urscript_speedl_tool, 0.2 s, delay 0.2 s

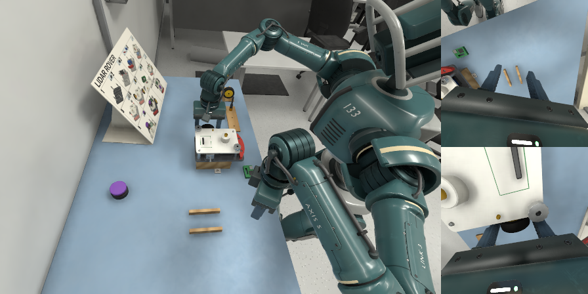R 20 591 591, 0 100 -1, -99 0 -11, 67. L 154 475 238, 0 100 0, -40 0 -92, 54. Base. Camera 675, 9 75 65, 99 -12 0

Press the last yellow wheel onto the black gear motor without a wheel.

speedl(in_tool([-0.006, 0.002, -0.050, 0.00, 0.00, 0.00]), a=5) # right
rq_move(100) # right
speedl(in_tool([0.000, 0.000, 0.000, 0.00, 0.00, 0.00]), a=5) # left
rq_move(130) # left
set_base([0.000, 0.000, 0.00])
